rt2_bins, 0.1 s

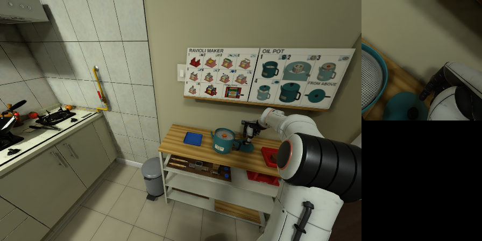R 748 -154 867, 3 0 -100, 100 -5 3, 30, tips 22 30 177, 22 102 178, 9 62 105, -14 57 94, -30 55 85. Camera 30 172 1419, 83 16 -53, 19 -98 0

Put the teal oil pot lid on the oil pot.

0 128 128 127 128 128 128 197 128 129 128 128 129 128 128 128 128 128 129 129 128 128 128
